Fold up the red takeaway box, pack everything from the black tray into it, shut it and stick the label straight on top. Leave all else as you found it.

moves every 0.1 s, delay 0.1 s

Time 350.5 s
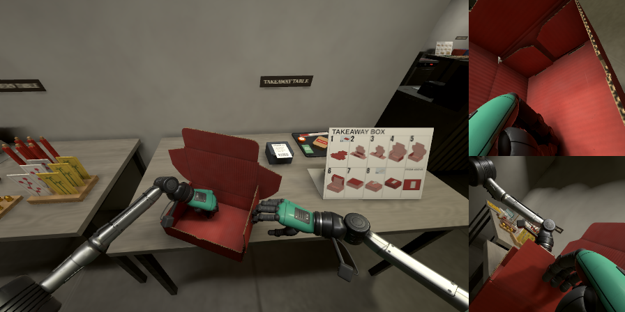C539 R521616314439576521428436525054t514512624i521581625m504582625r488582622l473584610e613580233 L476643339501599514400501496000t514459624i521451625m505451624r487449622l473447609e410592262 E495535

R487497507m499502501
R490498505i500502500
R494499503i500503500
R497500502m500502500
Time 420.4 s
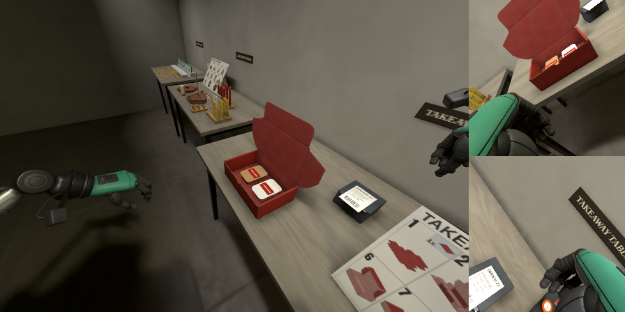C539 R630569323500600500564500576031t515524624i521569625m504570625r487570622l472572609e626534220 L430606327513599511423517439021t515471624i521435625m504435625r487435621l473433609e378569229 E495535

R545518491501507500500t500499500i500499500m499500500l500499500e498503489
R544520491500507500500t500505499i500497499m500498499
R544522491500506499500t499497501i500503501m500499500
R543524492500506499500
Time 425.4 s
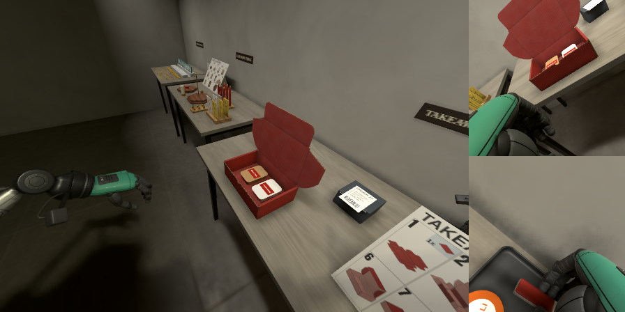C539 R696642317501600501586499552018t515531623i521563625m504564625r487563622l472561609e623549255 L430606327513599511423517439021t515471624i521435625m504435625r487435621l473433609e378570230 E495535

hold
R499502500
R499500500
R498497500
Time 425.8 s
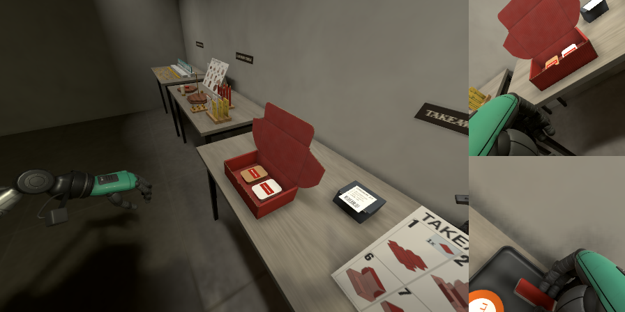C539 R696642316500600500585499552017t516531624i521563625m504564625r487563621l472561609e623548255 L430606327513599511423517439021t515471624i521435625m504435625r487435621l473433609e378570229 E495535

R498493500
R499490499
R498490499
R497487499
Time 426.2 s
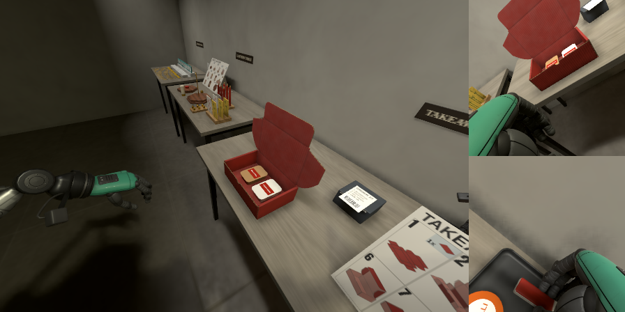C539 R695639316501600500586499552017t516531624i521563625m504564625r487563621l472561609e624546252 L430606327513599511423517439021t515471624i521435625m504435625r487435621l473433609e378569229 E495535

R496481498
R496477498
R496477498t499511497r501499500
R497480499500500501500
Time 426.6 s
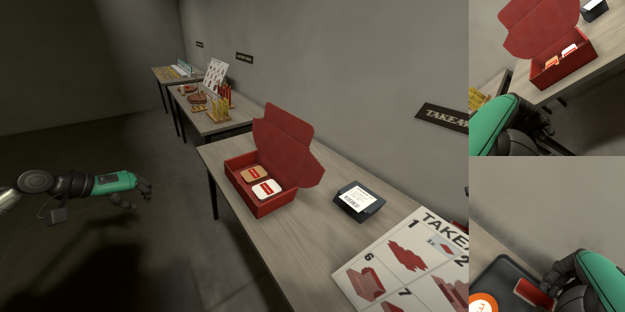C539 R694630316501600500586499552017t516531624i521563625m504564625r487563621l472561609e626541244 L430606327513599511423517439021t515471624i521435625m504435625r487435621l473433609e378569229 E495535

R498485499
R498491499
hold
hold
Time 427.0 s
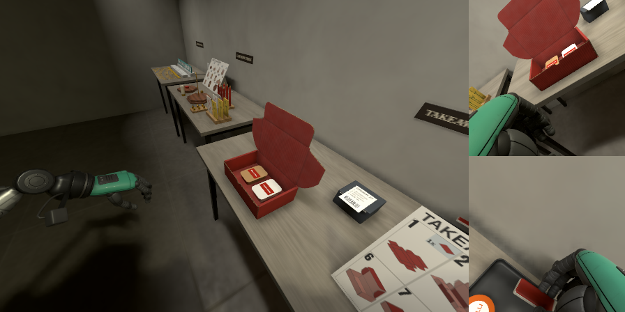C539 R693626315500600500586500552018t515531624i521563625m504564625r488564622l472561609e627540241 L430606327513599511423517439021t515471624i521435625m504435625r487435621l473433609e378569229 E495535

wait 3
R499500500
hold
R500500500
hold
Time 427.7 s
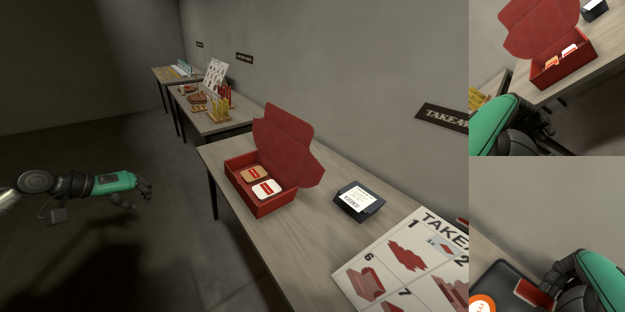C539 R693626315500600500586500552018t515531624i521563625m504564625r488564622l472561609e627540241 L430606327513599511423517439021t515471624i521435625m504435625r487435621l473433609e378569229 E495535

hold
R493490501500498500500
R485480501500496500500
R477469500500495500500
R472463501500494500500e500495469
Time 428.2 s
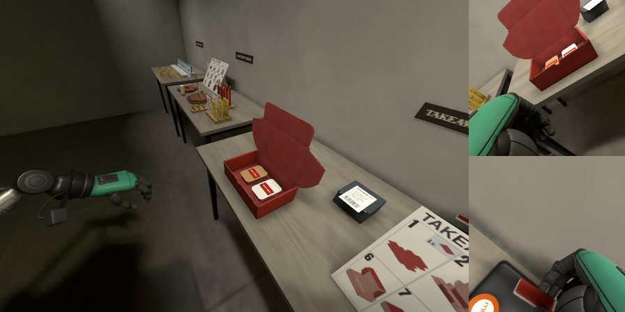C539 R688620315500600500584500555018t515531624i521563625m504564625r488564622l472561609e627537233 L430606327513599511423517439021t515471624i521435625m504435625r487435621l473433609e378569229 E495535

R469461504500493500500
R468462505500493500500
R466463506500493501500
R465464506499493501500
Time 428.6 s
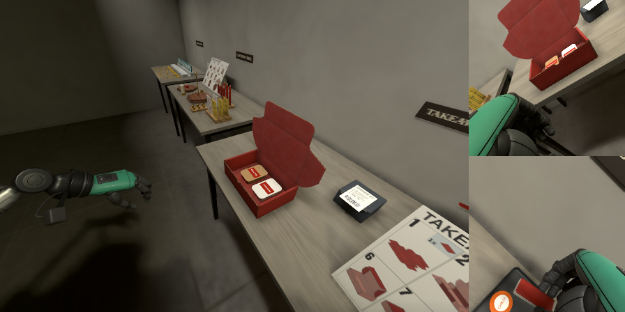C539 R675603317501600501578499563018t515531624i521563625m504564625r488564622l472561609e626535222 L430605326513599511423517439021t515471624i521435625m504435625r487435621l473433609e378569229 E495535

R463466508499492501500e499500491
R461468509500492501500
R461471511500493501500
R460473512499493501500
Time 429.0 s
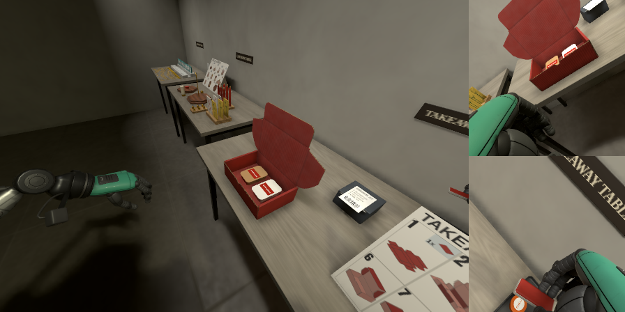C539 R661591321501600501571499570018t515531624i521563625m504564625r488564622l472561609e626535219 L430606327513599511423517439021t515471624i521435625m504435625r487435621l473433609e378570229 E495535

R459473513499492501500
R459473513500492500500
R458474514500492500500
R457476513500492501500e502504515
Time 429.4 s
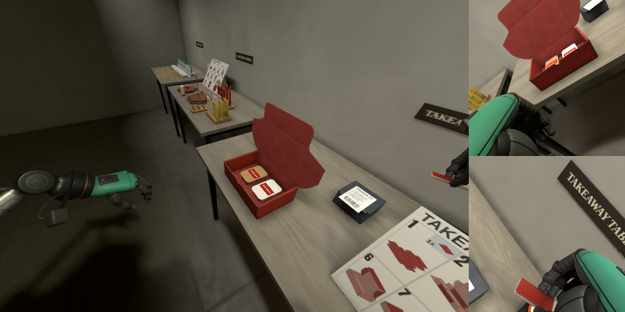C539 R641577327501600501562499578018t515531624i521563625m504564625r488564622l472561609e626535222 L430606327513599511423517439021t515471624i521435625m504435625r487435621l473433609e378570229 E495535

R455479511499493501500
R454481509500493500500
R453483509500493500500
R453484509500493501500t501512497i499493498
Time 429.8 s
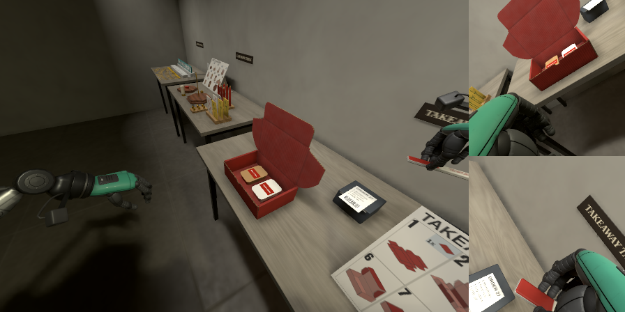C539 R621568332501600501553499585018t515531624i521563625m504564625r488564622l472561609e627535229 L430606327513599511423517439021t515471624i521435625m504435625r487435621l473433609e378570229 E495535

R453485508500493501500
R453487507500493500500
R452489505499492500500
R451491503499493500500
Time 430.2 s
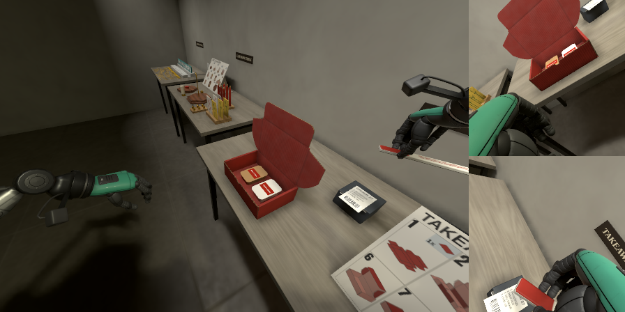C539 R603563335500600501545499589017t515531624i521563625m504564625r488563622l472561609e627535236 L430606327513599511423517439021t515471624i521435625m504435625r487435621l473433609e378570229 E495535

R451494502500493501500
R450498501500494501500
R450502502500496500500
R450504504500497500500
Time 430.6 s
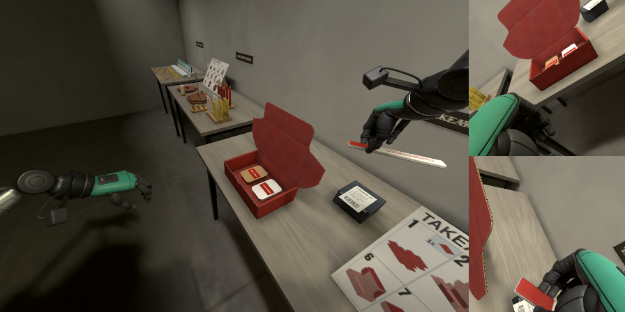C539 R579560336500600500535500594017t515531624i521563625m504564625r488563622l472561609e625535253 L430606327513599511423517439021t515471624i521435625m504435625r487435621l473433609e378570229 E495535

R451507508e486498540
R451509511
R453510515500502500500
R455513518500504500500
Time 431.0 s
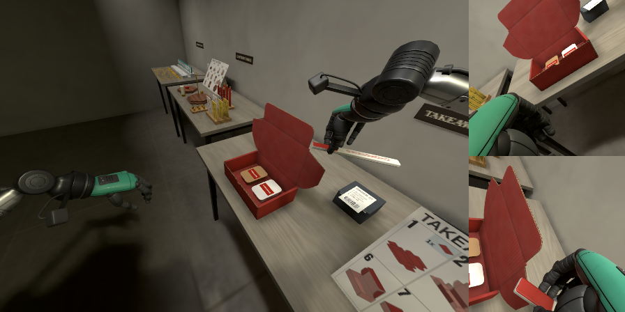C539 R557564340500600500534500594017t515531624i521563625m504564625r488563622l472561609e616535272 L430607327513599511423517438021t515471624i521435625m504435625r487435621l473433609e378570230 E495535

R457515521500505500500e468502543
R459517524500506501500
R462520527501508501500
R466522529501510500500
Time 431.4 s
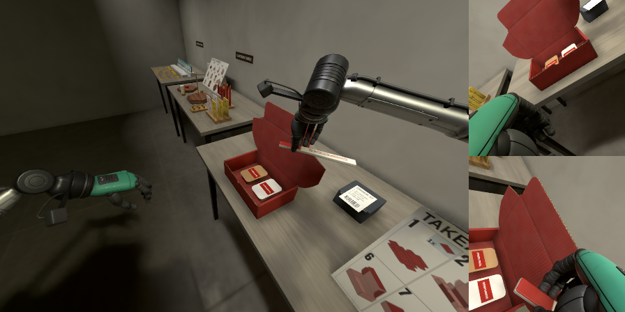C539 R541569349500600499540501592017t515531624i521563625m504564625r488563622l472561609e606535285 L430606326513599511423517439021t515471624i521435625m504435625r487435621l473433609e378569229 E495535

R469525530500511500500
R472527531500512501500
R474530532501513501500e458509520
R475532532501514501500
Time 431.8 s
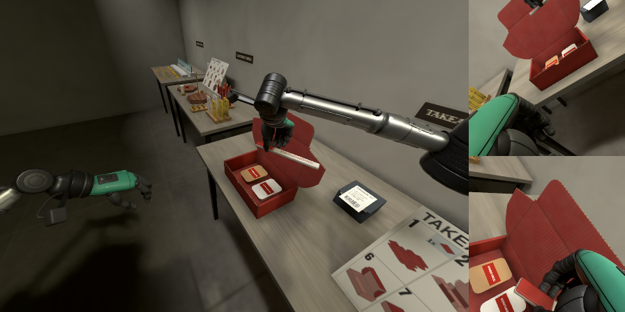C539 R526582364499600499557501582017t515531624i521563625m504564625r488563622l472561609e583540301 L430606326513599511423517439021t515471624i521435625m504435625r487435621l473433609e378569229 E495535

R478535530500514502500
R481538528500514503500
R485539525500515503500
R489540522500516503500
